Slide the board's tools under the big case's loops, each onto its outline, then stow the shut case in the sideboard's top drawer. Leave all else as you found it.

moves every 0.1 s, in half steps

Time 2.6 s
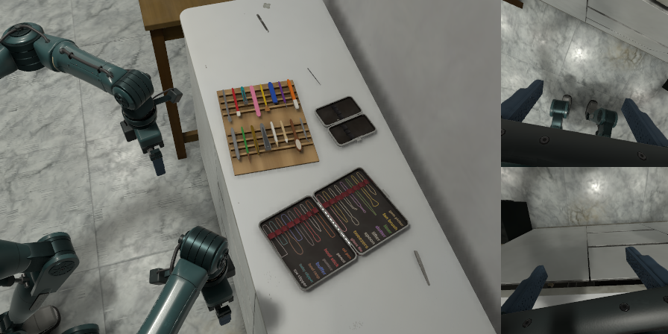C558 R481730323500600500458500591110e444680259 L443729405500600500542500409110e379684444

hold
R500494500 L500494500
R500482500e500482500 L500482500e500482500
R500464500e500464500 L500464500e500464500
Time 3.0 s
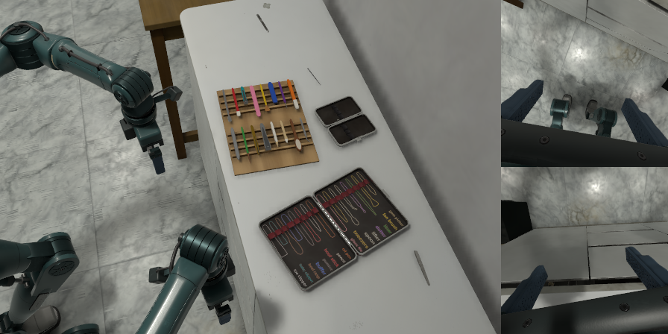C558 R481727323500600500458500591110e444679259 L443727405500600500542500409110e379683444

R500450500e500452500 L500450500e500452500
R500446500e500452500 L500446500e500452500
R500454500e500458500 L500454500e500456500
R500458500e500458500 L500458500e500458500
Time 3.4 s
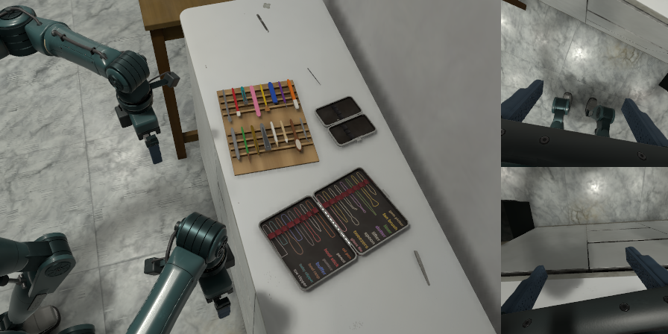C558 R481716323500600500458500591110e444669259 L443716405500600500542500409110e380673444

R500466500e500460500 L500466500e500462500
R500478500e500470500 L500478500e500472500
hold
hold
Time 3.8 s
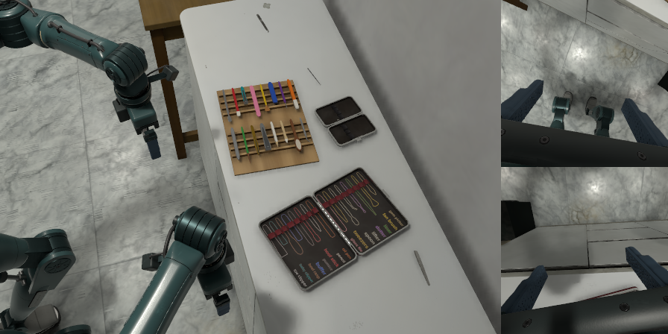C558 R481713323500600500458500591110e444663259 L443713405500600500542500409110e379667444

hold
hold
hold
B503499496
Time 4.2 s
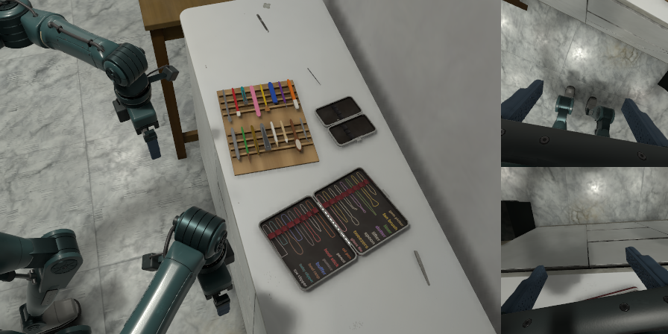C558 R481713323500600500458500591110e444663259 L443712405500600500542500409110e379667444

B511498486
B522495472
B533492458
B542488446
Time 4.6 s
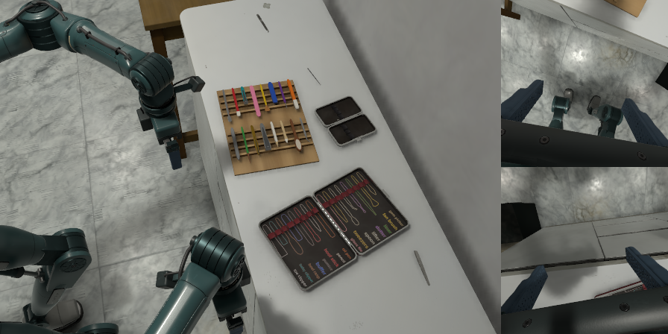C558 R490713312500600500467500594110e446663253 L459712397500600500533500406110e395667442

B549486437
B555484429
B559483424
B560483422
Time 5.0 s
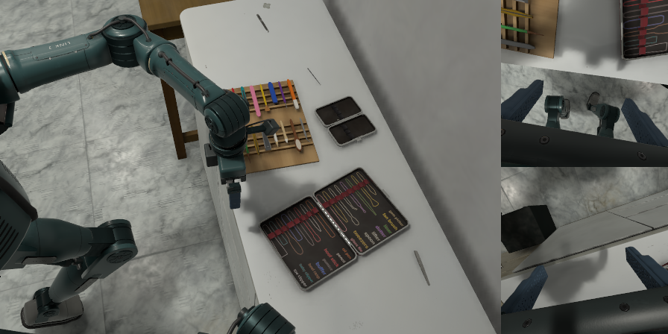C558 R506713283500600500487500599110e450663235 L494712372500600500513500401110e438667431

R500500500 B559483423
B556484426
B551485433
B545487442
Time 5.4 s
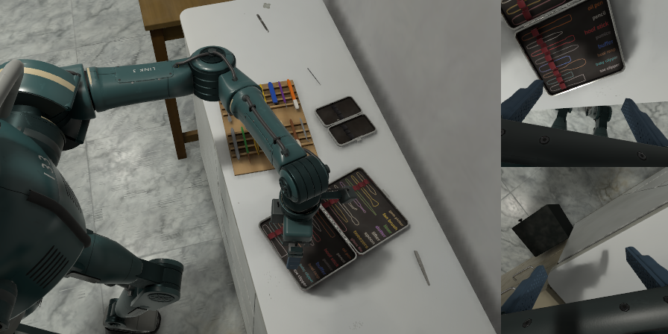C558 R515713252500600500508500600110e451663216 L522713341500600500492500400110e482667410

B537490453
B527493465
B516496478
hold
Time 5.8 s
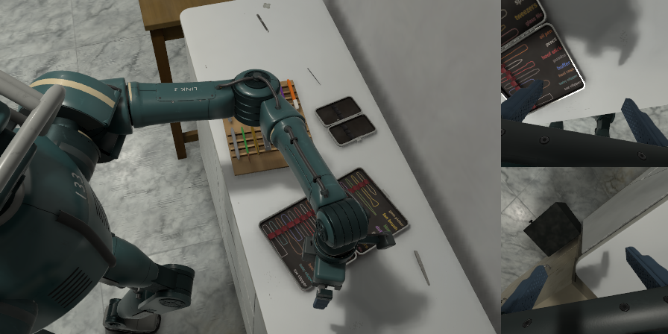C558 R518713237500600500517500599110e450663206 L532713326500600501483500401110e502667395

hold
hold
hold
hold
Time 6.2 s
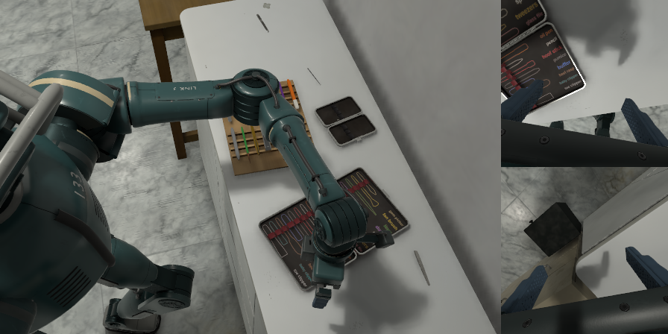C558 R517713238500600500517500599110e450663206 L532712327500600500483500401110e501667395

hold
R503502523507508505460 L493494523503508503500
R509504549513518513460 L488486549505520503500
R516506580522528521460 L483478581508530506500
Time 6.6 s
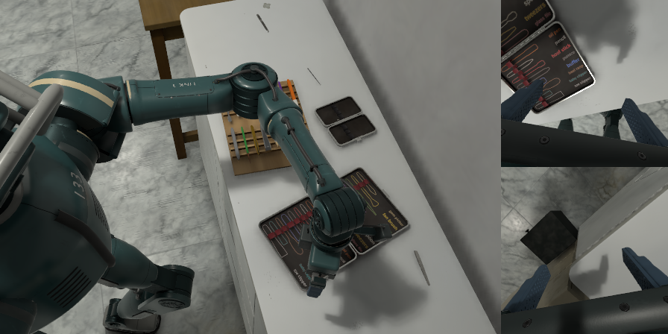C558 R518713244494600506525495597096e453664208 L530711333498600503474502403110e501667399

R521506599527534524460 L478474600509538508500
R523508610531538526460 L475472608510542510500
R524506612533540528460 L473470610513542510500
R524506612533540528460 L473470612513542510500
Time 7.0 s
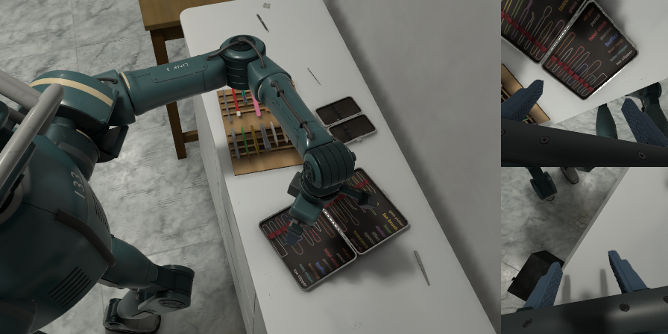C558 R523714267480593532553483583060e464668219 L525705356494599512447507415110e496665414

R526504611530538527460 L474470611513542510500
R527504612531540526460 L474470611513544510500
R528504611531540526460 L476470610512542511500e440382569
R528504611533540528462e526530548 L476470610512542511500e432372571
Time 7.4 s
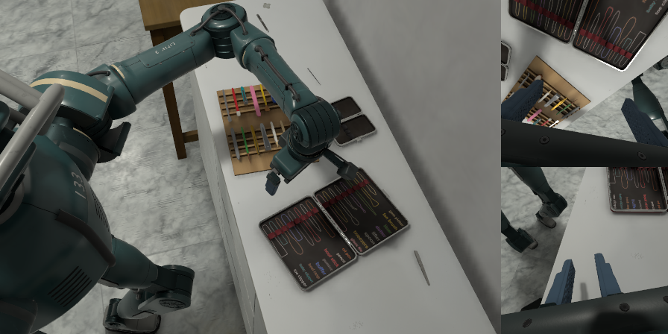C558 R529716291476578557578480560024e472674230 L520699376493597522424509436110e488658428

R530502610533538528500 L474464624513544513500e421402574
R530500610531540526500 L472466624512544511500e426456565
R531502608531540526500 L477474609513542510500e436486555
R533502607533540528500 L479470610513542510500e432492553
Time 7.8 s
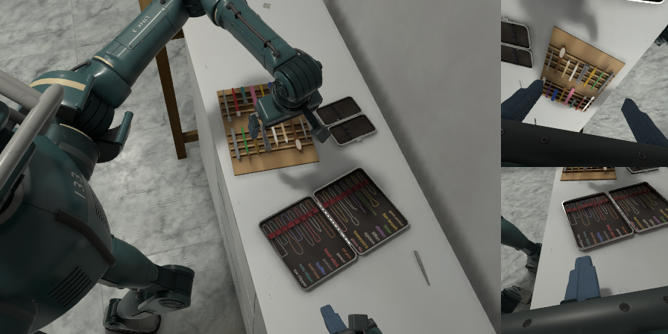C558 R535716314481558579594488531000e476681240 L514692402494594532407506463110e472644442

R533502604530540527500 L479470610513542510500
R530514591526534523500 L479470610513544510500
R524524568521526516500 L479472604512542508500e430514541
R513534538512516508500 L484476582511532507500e442502530
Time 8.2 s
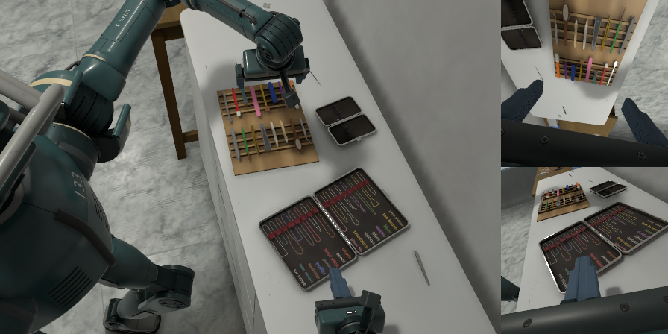C558 R540719331492541591600500509000e476690250 L509686424499591541400502492110e457647452

R504536515 L489482556508522504500e460500517
R501528502 L496492529505512503500e481500508
L500496510
L501498502
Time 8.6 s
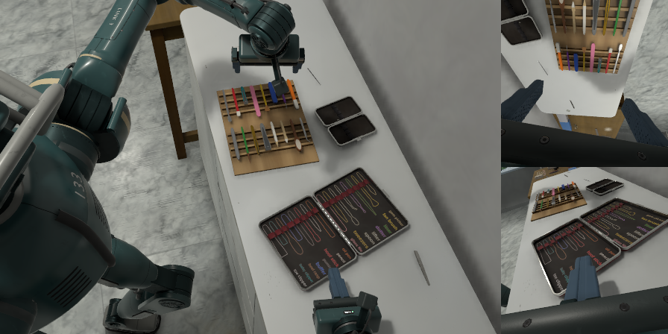C558 R540724332493541591600500507000e476693252 L508685429500590543400500500110e452647454

hold
L498504501500500500460
L492522509494496499460
L481544518486494499460
